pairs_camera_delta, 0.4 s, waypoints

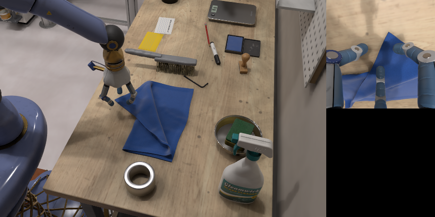R -149 -36 1054, -1 65 76, 80 -45 40, 50, tips 0 -33 147, 29 17 147, -29 16 147. Camera 1723, 1 -65 -76

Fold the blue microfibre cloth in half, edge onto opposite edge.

position x=-7 y=+19 z=+15 rotation rx=+0.0 ry=-0.8 rz=-1.0 grip=+1 thumb thumb_x=+0 thumb_y=+1 thumb_z=+0 index index_x=-1 index_y=+0 index_z=+0 middle middle_x=+0 middle_y=+0 middle_z=+0
